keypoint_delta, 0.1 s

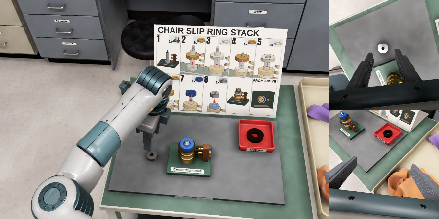R 418 822 458, -52 67 53, 82 23 52, 128. L -82 894 611, -10 99 7, 34 -3 94, 52. Camera 1013, -4 78 63, 100 5 0

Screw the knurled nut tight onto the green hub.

R500500500499500500499500500 L485545507507503490531499484
